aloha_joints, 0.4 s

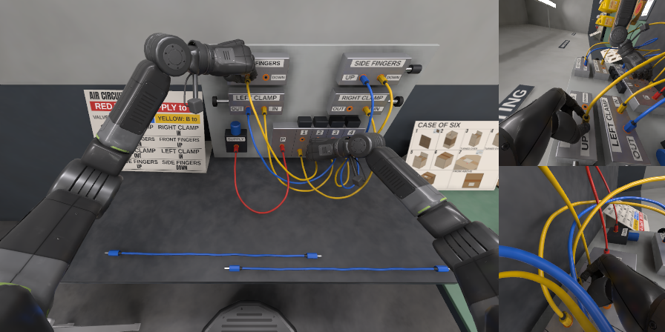R joints 43 39 -42 79 71 -49 -92, 610 -244 80, 71 -14 -69, 2 98 -17, 0, tips 16 37 124, 17 59 126, 7 45 63, -10 43 56, -22 42 51. L joints 65 18 -37 86 67 -58 -54, 610 5 369, 71 -25 -66, 2 94 -34, 1, tips 15 -35 124, 17 -58 126, 6 -45 63, -10 -43 56, -22 -42 51. Torso joints 378. Base. Head 0 48. Camera 62 -1 619, 67 0 -74, 0 -100 0
[1.138, 0.319, -0.643, 1.503, 1.163, -1.011, -0.947, 0.01, 0.015, -0.035, 0.124, 0.017, -0.058, 0.126, 0.006, -0.045, 0.063, -0.010, -0.043, 0.056, -0.022, -0.042, 0.051, 0.754, 0.685, -0.734, 1.373, 1.236, -0.849, -1.597, 0.00, 0.016, 0.037, 0.124, 0.017, 0.059, 0.126, 0.007, 0.045, 0.063, -0.010, 0.043, 0.056, -0.022, 0.042, 0.051, 0.378, 0.000, 0.000, 0.000, 0.000, 0.838]

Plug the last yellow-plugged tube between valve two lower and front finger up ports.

[1.154, 0.300, -0.642, 1.430, 1.177, -0.992, -0.998, 0.00, 0.020, -0.075, 0.102, 0.025, -0.018, 0.100, 0.006, -0.045, 0.063, -0.011, -0.044, 0.055, -0.021, -0.042, 0.051, 0.787, 0.650, -0.733, 1.297, 1.246, -0.840, -1.644, 0.00, 0.021, 0.075, 0.102, 0.025, 0.018, 0.101, 0.007, 0.045, 0.063, -0.010, 0.043, 0.056, -0.021, 0.042, 0.051, 0.379, 0.000, 0.000, 0.000, -0.001, 0.837]
